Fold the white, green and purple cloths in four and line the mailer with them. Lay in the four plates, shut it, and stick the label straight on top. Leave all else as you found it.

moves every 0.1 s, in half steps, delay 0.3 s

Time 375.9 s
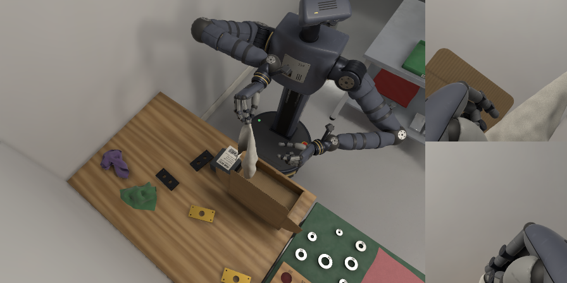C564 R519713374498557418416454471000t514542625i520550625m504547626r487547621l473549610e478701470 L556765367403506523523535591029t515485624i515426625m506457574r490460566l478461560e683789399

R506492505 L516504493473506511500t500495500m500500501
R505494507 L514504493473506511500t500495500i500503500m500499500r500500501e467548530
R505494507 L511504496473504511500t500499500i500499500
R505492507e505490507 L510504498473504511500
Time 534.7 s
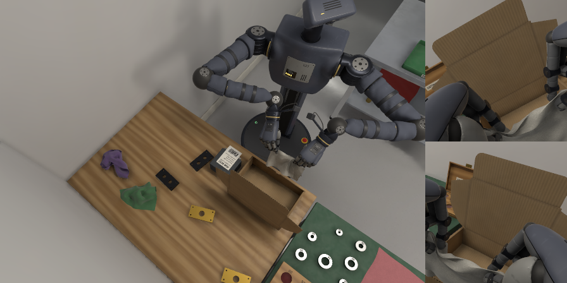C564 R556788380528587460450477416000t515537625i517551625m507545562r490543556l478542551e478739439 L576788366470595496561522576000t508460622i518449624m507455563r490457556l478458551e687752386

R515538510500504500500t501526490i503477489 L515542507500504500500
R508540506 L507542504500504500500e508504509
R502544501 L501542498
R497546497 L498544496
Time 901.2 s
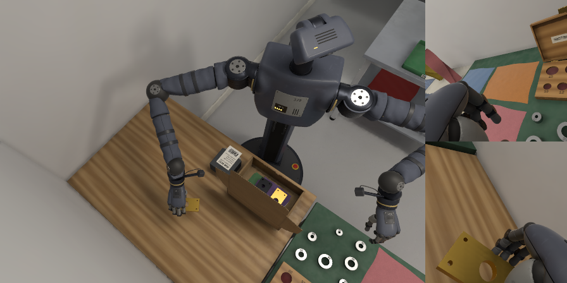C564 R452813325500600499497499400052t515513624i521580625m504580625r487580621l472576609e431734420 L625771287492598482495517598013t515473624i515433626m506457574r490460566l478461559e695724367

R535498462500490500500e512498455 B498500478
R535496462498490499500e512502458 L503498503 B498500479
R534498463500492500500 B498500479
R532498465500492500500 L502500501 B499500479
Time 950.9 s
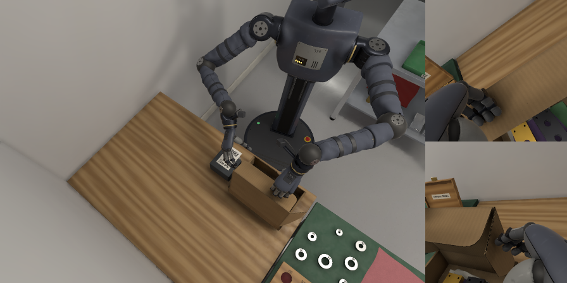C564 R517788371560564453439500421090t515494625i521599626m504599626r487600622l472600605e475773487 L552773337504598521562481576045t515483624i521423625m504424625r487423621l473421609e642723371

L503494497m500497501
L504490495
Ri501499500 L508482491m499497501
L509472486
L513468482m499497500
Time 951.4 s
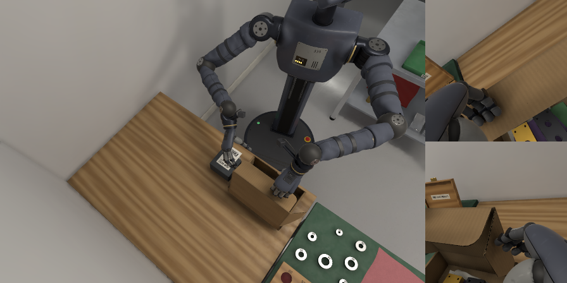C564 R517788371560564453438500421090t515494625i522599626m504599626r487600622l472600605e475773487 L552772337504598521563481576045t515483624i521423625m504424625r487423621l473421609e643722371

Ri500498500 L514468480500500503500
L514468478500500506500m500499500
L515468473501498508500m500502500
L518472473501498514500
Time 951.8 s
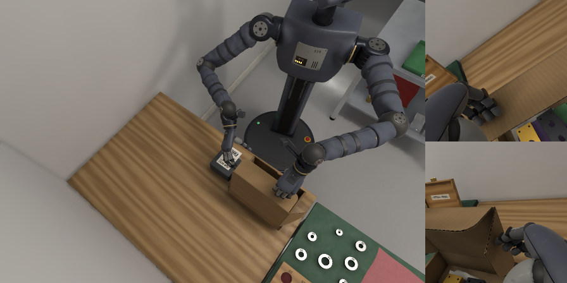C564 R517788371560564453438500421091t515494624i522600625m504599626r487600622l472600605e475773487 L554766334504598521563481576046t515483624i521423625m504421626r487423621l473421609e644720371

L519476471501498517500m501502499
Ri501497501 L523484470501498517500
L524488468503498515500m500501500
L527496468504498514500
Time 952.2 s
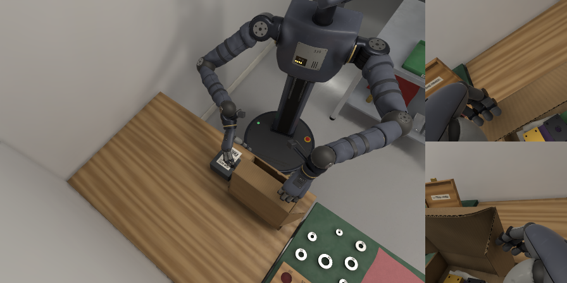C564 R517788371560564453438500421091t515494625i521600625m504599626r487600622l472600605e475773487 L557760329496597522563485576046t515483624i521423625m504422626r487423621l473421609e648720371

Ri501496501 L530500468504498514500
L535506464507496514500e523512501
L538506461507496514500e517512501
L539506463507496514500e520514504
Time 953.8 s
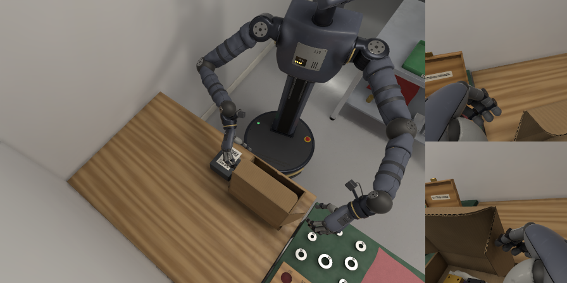C564 R517788371560564453438500421090t515494624i521598626m504599626r487600622l472600605e475773487 L579765304455581538561497579045t515483624i521423625m504423626r487423621l473421609e657735373

L503554500508498515500
L500554500507498514500
L500552500505500512500e478524505
Ri501498501 L500546500507500511500
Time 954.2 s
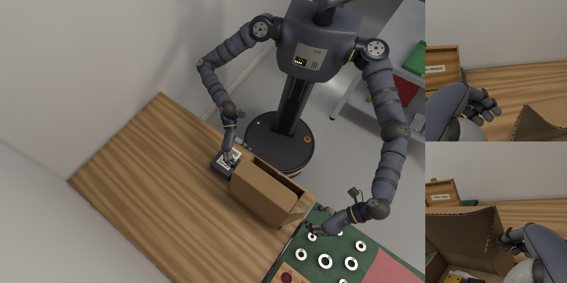C564 R517788371560564453438500421090t515494625i521599626m504599626r487600622l472600605e475773487 L579775305447573543561498579045t515483624i521423625m504423626r487423621l473421609e655742374

L500538503505500510500
Ri501498500 L500528506
L498516509502500501500
L495508522
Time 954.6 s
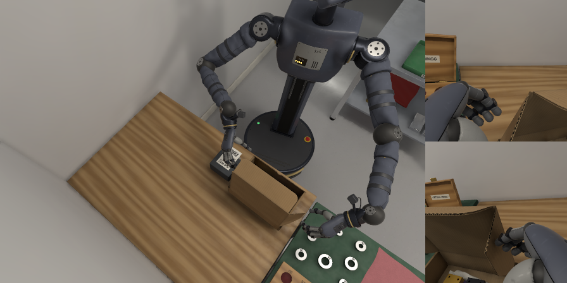C564 R517788371560564453438500421090t515494624i521599626m504599626r487600622l472600605e475773487 L578785305440566546561500579045t515483624i521423625m504423626r487423621l473421609e650747375

L493502536
L494502542
L492502540
L488502539i500501500
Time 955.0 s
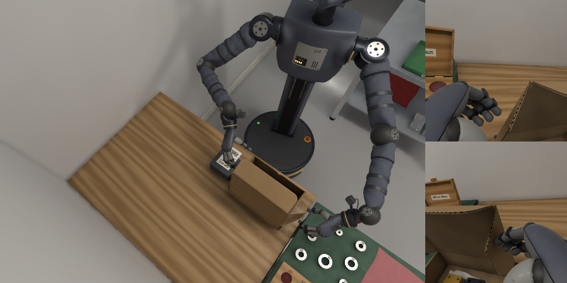C564 R517788371560564453438500421090t515494624i521599625m504599626r487600622l472600605e475773487 L577788308439564547561500579045t515483624i521423625m504423626r487423621l473421609e656751377

L483502535
R500500500 L484502526
Ri501500501 L489502517i501503500e507498501
Le504496498
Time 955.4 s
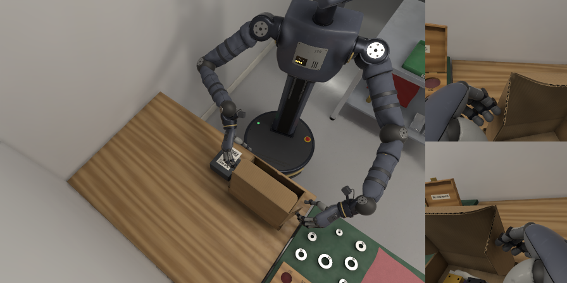C564 R517788371560564453438500421090t515494624i521598625m504599626r487600622l472600605e475773487 L575788317439565546561500580046t515483624i521421625m504423626r487423621l473421609e664754379

Li501503500
hold
Ri500499500
hold
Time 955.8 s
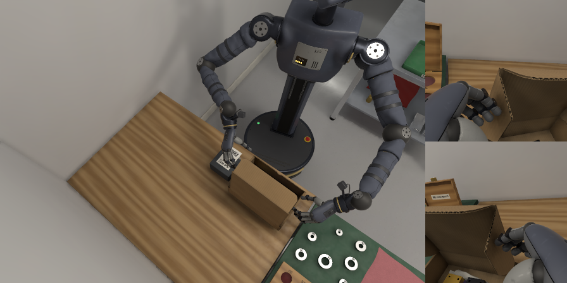C564 R517788371560564453438500421090t515494624i521599626m504599626r487600622l472600605e475773487 L573789319439564547561500580045t515483624i521423625m504423626r487423621l473421609e665753380

hold
R503502503 L499500504
R507504504502498501500 L502502507i500501500
R509504505i501498500 L505504510498500499500
R510504506502498501500 L504504511
R512504508i501498500 L504504511497502500500
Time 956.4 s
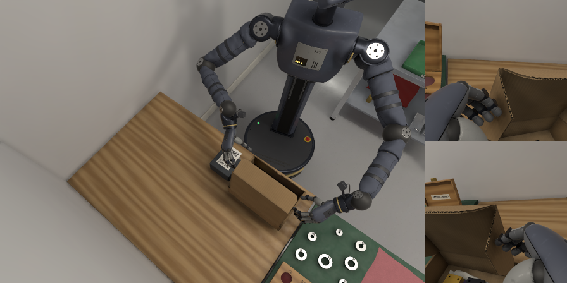C564 R517788371560564453438500421091t515494624i521600626m504599626r487600622l472600605e475773488 L573789320439564547561500579045t515483624i521424625m504423626r487423621l473421609e666753380

R512504508502498501500 L505506510
R510504506 L505506510498500499500i501500500
R509506508502498501500 L505506510
R511506509i501497501 L507506511i500499500
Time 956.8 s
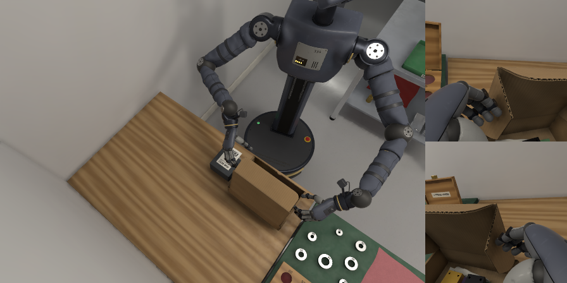C564 R519789372560565454439500421091t515494624i521600625m504599626r487600622l472600605e476774488 L574790322440565546561501579045t515483624i521424625m504423626r487423621l473421609e668754381

R511504509502498501500i501497501 L507506511
R509504508 L505504510498502499500
R508506506502500501500i501497501 L505506507
R508506506502500501500 L506506508500500497500
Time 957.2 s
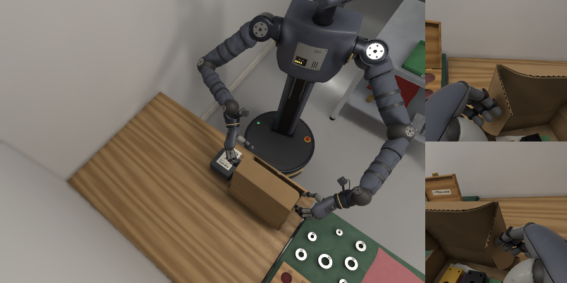C564 R520790374559566454439500421091t515494624i521600625m504599626r487600622l472600605e476774489 L576791324440566545561501579045t515483624i521424625m504423626r487423621l473421609e671755382

R508506506 L506506508
R509506508502498501500 L506506508498500499500
R509506508 L506506508
R506506508502500501500i500499500 L506506508498500499500
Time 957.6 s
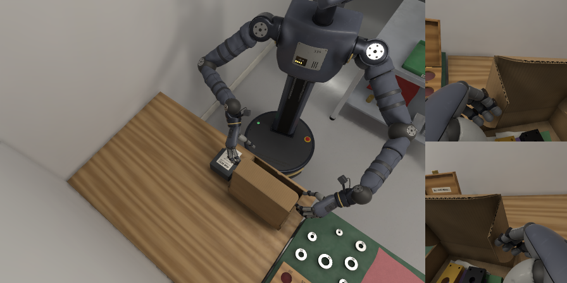C564 R522791375559567455439500421090t515494624i521599626m504599626r487600622l472600605e477775490 L577792325441567545561500579045t515483624i521423625m504423626r487423621l473421609e673755383

R506506508502500501500i499501500 L505506507
R506506508i499502500 L505506507498500499500
R506506508502500501500 L506506508
R506506508 L508506506500500497500
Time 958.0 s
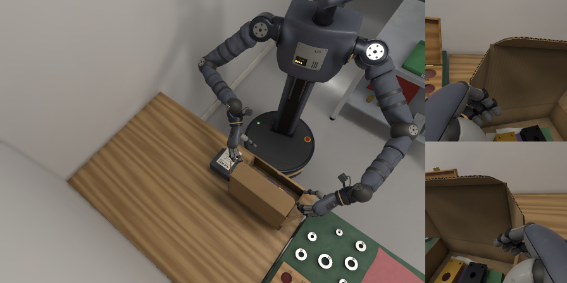C564 R524793377558568456439500420089t515494624i522597626m504599626r487600622l472600605e477776491 L578794327441568544561501579045t515483624i521423625m504423626r487423621l473421609e675755384

R506506508502500501500 L506506505
R505506507 L505506507498500499500
R505506507500500503500 L505508507
R506506508 L505508507
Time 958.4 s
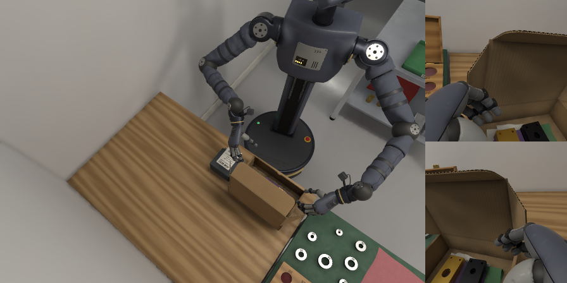C564 R525794379558569456439500420090t515494624i521599626m504599626r487600622l472600605e478776491 L580795328442569544561500579045t515483624i521423625m504423626r487423621l473421609e676755384

R506508508502500501500 L506508505498500499500
R506510505 L506506505
R508510506502500501500 L505506507
R506508508 L505508507500500497500
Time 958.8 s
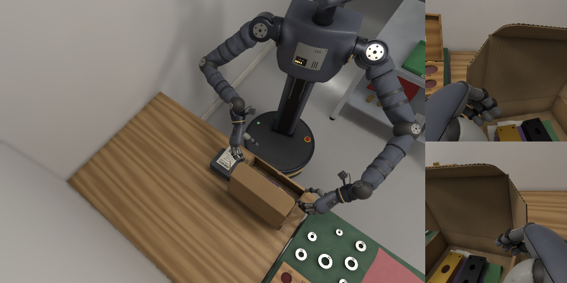C564 R526795380557570457439500421090t515494625i521599626m504599626r487600622l472600605e478777492 L581797330443569543561501579045t515483624i521423625m504423626r487423621l473421609e678756385

R505506507 L505508507
R503508505502500501500 L505508507498500499500
R503510505 L505508507
R506508505502500501500 L505508507498500499500
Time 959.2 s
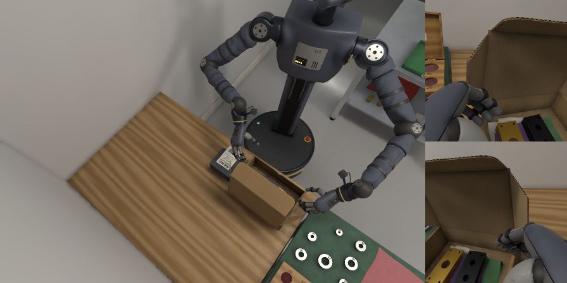C564 R527797382556571457439500421090t515494624i521599626m504599626r487600622l472600605e479778493 L582798331444571543561500579045t515483624i521423625m504423626r487423621l473421609e679756386

R506508505500500503500 L505508507
R505508507 L505508507
R504508508502500501500 L505508507498500499500
R503508505 L503508505
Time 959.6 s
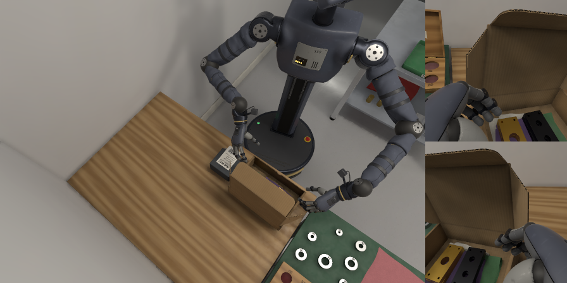C564 R528799383555572458439500420090t515494625i521599626m504599626r487600622l472600605e480779494 L583800332444572542561501579045t515483624i521423625m504423626r487423621l473421609e681756387

R503510505502500501500 L503510505500500497500e503494500
R505510507 L503510505e503494500
R505508507502500501500 L505510507498500499500
R505508507 L504510508
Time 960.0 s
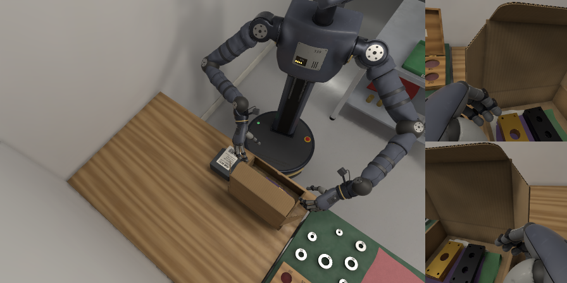C564 R529801384555573458439500421090t515494625i521599626m504599626r487600622l472600605e481780495 L584802333445572542561501579045t515483624i521423625m504423626r487423621l473421609e682756388

R503508505500500503500 L505508507498500499500
R505508504 L503510505
R505510504502500501500 L503510505498500499500
R503510505 L503510505
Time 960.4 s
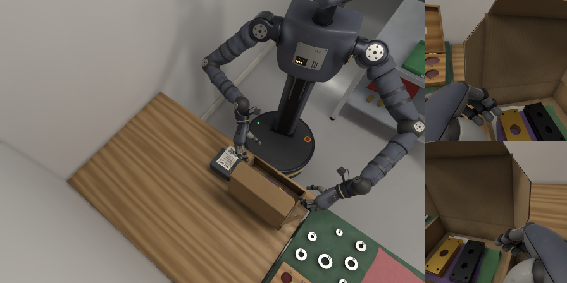C564 R530803386554574459439500421090t515494625i521599626m504599626r487600622l472600605e481780496 L585804335446573541561501579045t515483624i521423625m504423626r487423621l473421609e683756388

R503510505502500501500 L505510504498500499500
R503510505 L503508505
R505510504 L503508505500502497500
R505510504502500501500 L502510504
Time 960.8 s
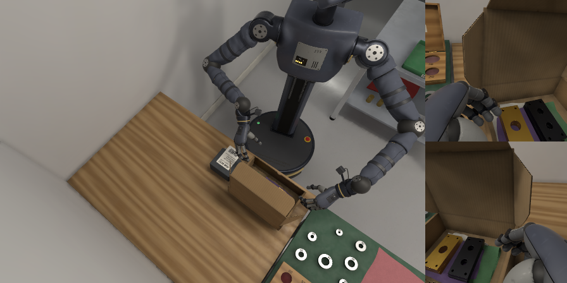C564 R531805386553574460439500421090t515494625i521599626m504599626r487600622l472600605e482781496 L586807336446574540561501579045t515483624i521423625m504423626r487423621l473421609e684757389

R505510504e496498499 L502510504498500499500
R503510505500500503500e497498500 L502510504
R503508505500500503500e500502503 L502510504498500499500
R503510505e503504503 L502510504
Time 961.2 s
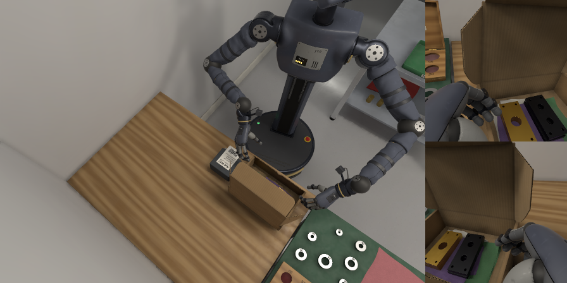C564 R532807387553575460439500421090t515494625i521599626m504599626r487600622l472600605e482782497 L586809337448575540561500579045t515483624i521423625m504423626r487423621l473421609e684757389

R503510503502500501500e503504503 L502510504498500499500
R503510503e506504502 L503510503
R505510504502500501500 L503510503500500497500
R503510505 L503510503
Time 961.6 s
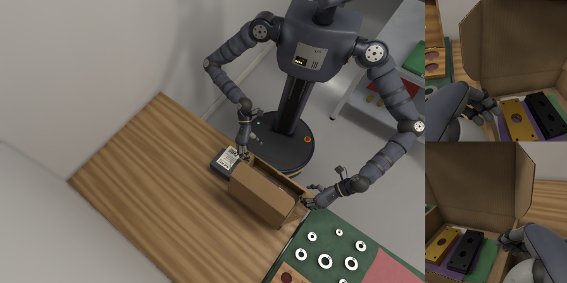C564 R533810388552576461439500421090t515494625i521599626m504599626r487600622l472600605e483782497 L587811338448576540561501579045t515483624i521423625m504423626r487423621l473421609e684758390

R502508504 L500506503
hold
hold
hold
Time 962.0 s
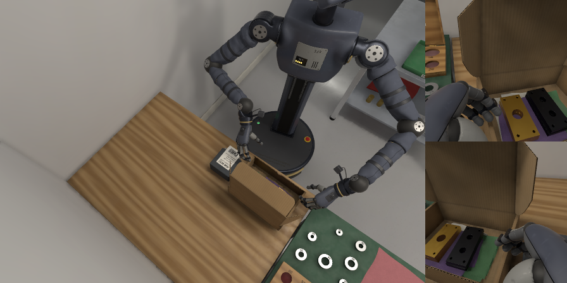C564 R533812389551577461439500420090t515494625i521599626m504599626r487600622l472600605e484783498 L587813338449577539561500579045t515483624i521423625m504423626r487423621l473421609e684758390

hold
R496496499t500505500i500496500m500495500r500494500l500497502 L501498498
R489492501500498500500t500511500i500490500m500489500r500488500l500492504 L504494495
R477486502498498499500t500511500m500489500r500488500l500490504 L505488488500498500500
R468482504498496499500t500510499i500492499m500488499r500488500l500489502 L507484482502498501500
R462480505498496496500t500510500i500492500m500495500r500495500 L508482481500498503500
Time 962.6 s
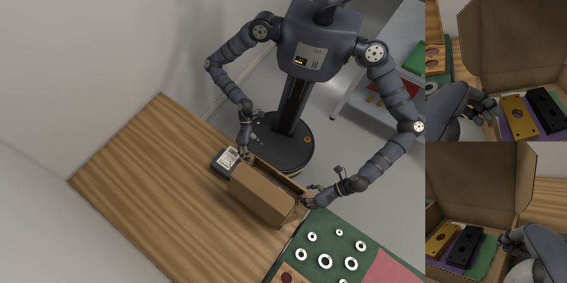C564 R533812389551577461439500420084t515497625i521596626m504596626r487596622l472598606e483782498 L587813338449577539561500579045t515483624i521423625m504423626r487423621l473421609e684758390

R462478502498496496500t500504500i500492500m500495500r500495500l500495500 L508482481500498503500
R462478499497496497500t500504500i500496500m500497500 L508480481502498501500
R463478497497494497500t500501500i500500499m500499500 L505480481502498501500
R466480497498494496500t501513499i500495499m500497499l500499500 L504484480502498501500
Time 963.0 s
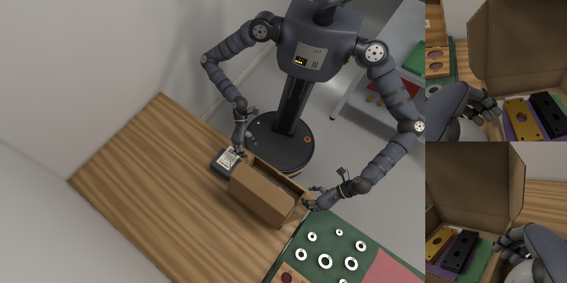C564 R526808390554575462442500419058t515511624i521584626m504584625r487584622l473585609e477775501 L589810334448576539560501580045t515483624i521423625m504423626r487423621l473421609e684757390

R464482496498494496500t500503500i500498500m500499500 L504484480502498501500
R465484494495494496500t501512499i500493500m500495500 L501482480500498503500
R467482493495494496500t500494500i500502500m500500501 L501482480500498503500
R467480493498494496500m500501500 L501484483502498501500
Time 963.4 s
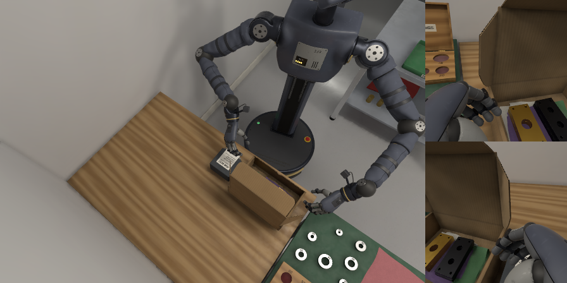C564 R518803389557573463445500416047t515518624i521579625m504580625r487581622l473583609e471768502 L590806330446575539559500581045t515483624i521423625m504423626r487423621l473421609e683756388

R464480493498494496500 L501482480502496501500
R460480492497492495500 L500482479
R459480489498492493500 L499482476502498501500
R461480488498492493500 L498484477502498504500
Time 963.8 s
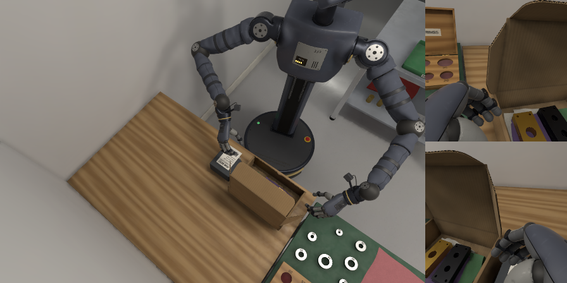C564 R511799388561571464449500414050t515515624i521580625m504580625r487581622l473583609e467760503 L590802326445574539558500582045t515483624i521423625m504423626r487423621l473421609e681755387

R462480486495490493500 L498484477502496504500
R462480483495490493500 L495484478
R466482482497490495500 L494484476502498501500e483488486
R470486480498490493500 L492486478502498501500
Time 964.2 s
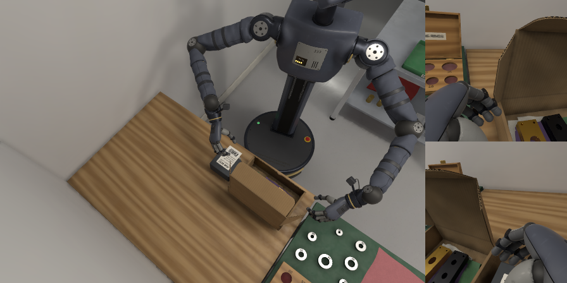C564 R503795386566567466454500411052t515513624i521580625m504580625r487581622l473583609e464753502 L590798321442572539556501583045t515483624i521423625m504423626r487423621l473421609e678755385

R470488477498490493500e504508477 L491486479
R474490472497490495500 L488486480502498501500
R477492468497490495500 L484484479
R480494462500488494500 L477484475499496502500
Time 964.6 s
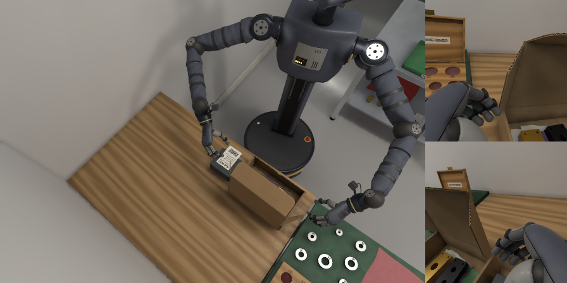C564 R495791382572563470461500408052t515513624i521580625m504580625r487581622l473583609e464754498 L588795316441571538555500584045t515483624i521423625m504423626r487423621l473421609e674753383

R481494458500486494500 L471484473499496502500
R486496454497486495500 L467484474
R489496454497488495500 L467484474502498501500
R493494455500488494500 L470484477
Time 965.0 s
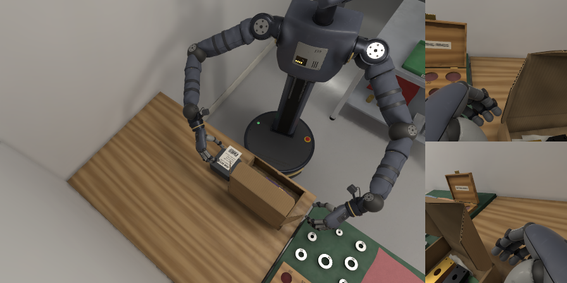C564 R490789375577559476469500405052t515513624i521580625m504580625r487581622l473583609e467759487 L584791311439570537553501585045t515483624i521423625m504423626r487423621l473421609e668752380

R496494458500490497500 L474488484
R501494462500492497500 L481492492
R507496467500494497500 L487496500
R516496466498494499500 L493496505500498500500
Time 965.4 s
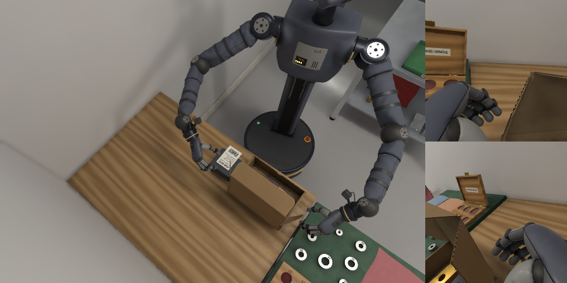C564 R488788365581556483479500402052t515513624i521580625m504580625r487581622l473583609e471761473 L577788306438569537552500585045t515483624i521423625m504423626r487423621l473421609e659750377

R520496464498494499500 L496498507
R523496464 L499500510
R527496465501498498500 L498500512
R530496470500498500500 L498500514
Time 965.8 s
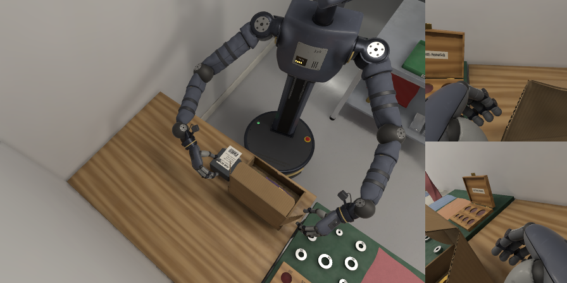C564 R490787358583554487484500401052t515513624i521580625m504580625r487581622l473583609e476761463 L574787306438569537552500586045t515483624i521423625m504423626r487423621l473421609e658750377

R532498477 L496500520
R536498491500500500500 L494500529
R541496501e494504510 L493498533
R541498501e495504512 L487496537
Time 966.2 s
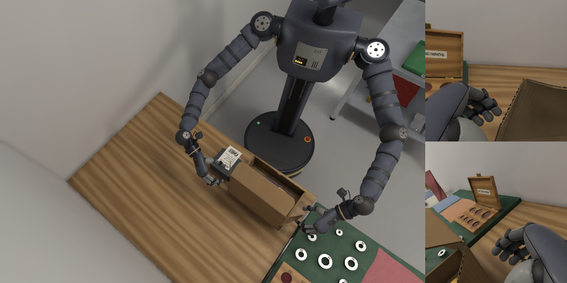C564 R496787351584553489487500401052t515513624i521580625m504580625r487581622l473583609e479761456 L574787308438569537551500586045t515483624i521423625m504423626r487423621l473421609e662750378

R537498497e500504503 L484496534
R528500495t501501500 L484498526
R518502494 L487500515
hold
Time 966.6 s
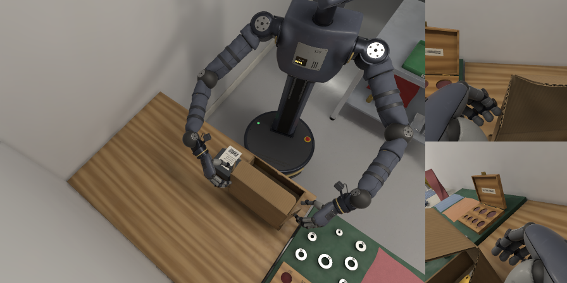C564 R504786350584553488486500401053t514513624i521580625m504580625r487581622l473583609e479762458 L572787315438570537551500586045t515483624i520423625m504423626r487423621l473421609e667751379

Rt502501501 Li501502500
Rt502502501
hold
Rt502502500
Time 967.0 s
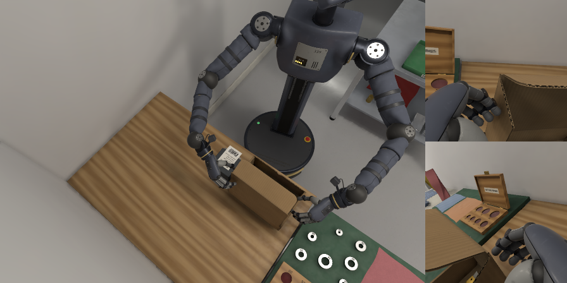C564 R507786349584553489487500401053t514513624i521580625m504580625r487581622l473583609e479762457 L570787318438569537551500586046t515483624i520422625m504423626r487423621l473421609e668751379

Rt503502500 Li502502500
hold
hold
Rt502503500
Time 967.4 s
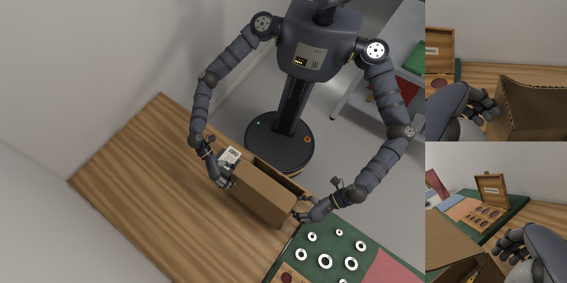C564 R507786349584553489487500401053t514513625i521580625m504580625r487581622l473583609e479762457 L570787318438569537551500586045t515483624i521423625m504423626r487423621l473421609e668751379

hold
R504500501497500500500 L499500504
R508500506495500503500 L502502507500502500500i500501500
R511500509493500505500 L505502510
R511500512493502505500 L505504512498502499500e510494501
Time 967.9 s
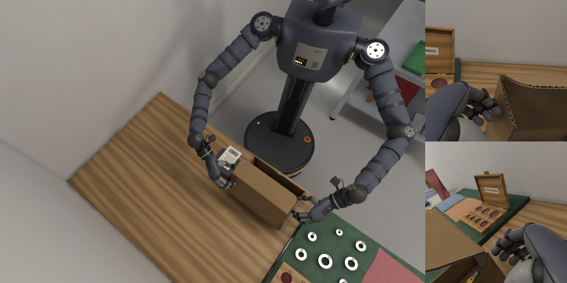C564 R507786349584553488487499401052t515513625i521580625m504580625r487581622l473583609e479762457 L570787318438569537551500586045t515483624i522423625m504423626r487423621l473421609e668751379

R512500510493500505500 L505504512498502499500
R511502509493500505500 L507504511
R508502509493500505500 L505504510500504500500
R508502509492500506500t503501499 L505506510
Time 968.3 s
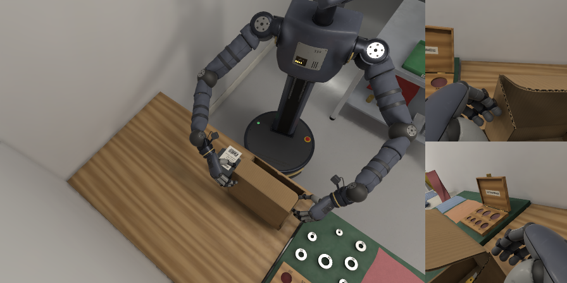C564 R509787351582556486487494401051t514514625i521580625m504580625r487581622l473583609e478763461 L572788320439570537552501586045t515483624i521423625m504423626r487423621l473421609e670750380

R509502511492500506500 L505506510
R509502511493502505500 L507506511500502497500
R509502511493502505500t502500500 L505504510
R509504511493500505500 L505504510
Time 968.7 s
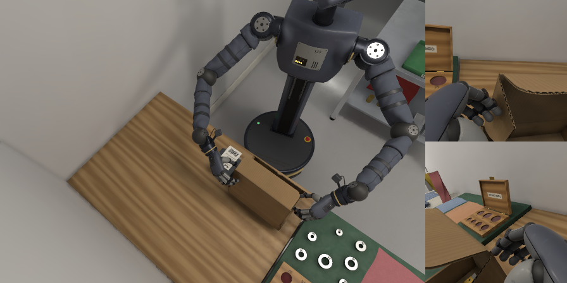C564 R511787352579559483488488401050t515515624i521580625m504580625r487581622l473583609e477765464 L573789322439570537553501585045t515483624i521424625m504423626r487423621l473421609e672751381

R511504509493500505500t501499501 L506506508500502500500
R508504509493500505500 L506506508
R508504509493500505500 L506506508498502499500
R506504508493500505500 L506506508
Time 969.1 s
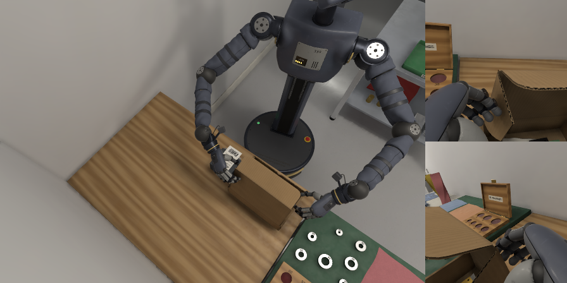C564 R513788354577561480487483402051t516514624i521580625m504580625r487581622l473583609e476766467 L574790323440571538554500584045t515483624i521424625m504423626r487423621l473421609e673751381

R508504509493500505500 L507506511
R508504509493500505500 L507506511
R508506509493500505500t500500501i501499500 L505506510500502500500
R508506509493500505500t499500500 L506506508498502499500
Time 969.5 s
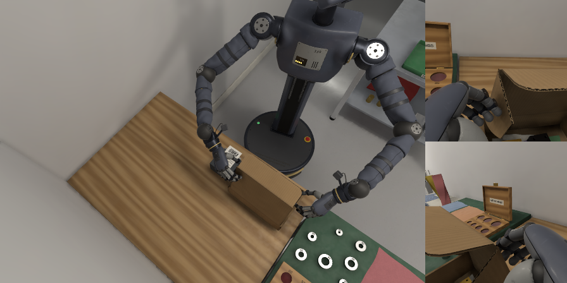C564 R514789356575562477488478403052t516513624i521581625m504580625r487581622l473583609e476767470 L576791325441572537554501584045t515483624i521424625m504423626r487423621l473421609e675751382

R508506509493500505500t499501500i500498500 L506506508i499500500
R508506509495500506500i500498501 L505506510501502498500i500499500
R509506508493500505500 L505508510501502498500
R509506508493500505500i500497500 L505508507498502499500i501500500
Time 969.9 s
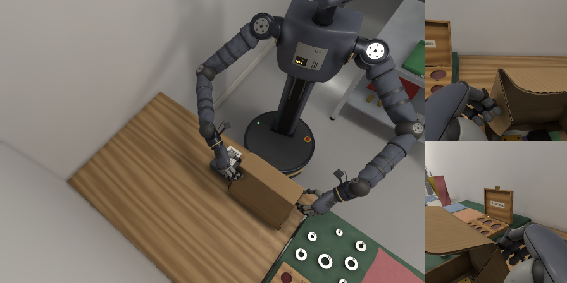C564 R515790358572564474489473404053t516512625i521581625m504580625r487581622l473583609e476768473 L577793327442572537555501584045t515483624i521424625m504423626r487423621l473421609e677751383

R509506508493500505500 L505508507498502499500
R509508508493500505500t500502500i500497500 L506506508
R506506508493500505500i500497500 L506506508
R506506508492500506500i500496500 L505506507500502500500
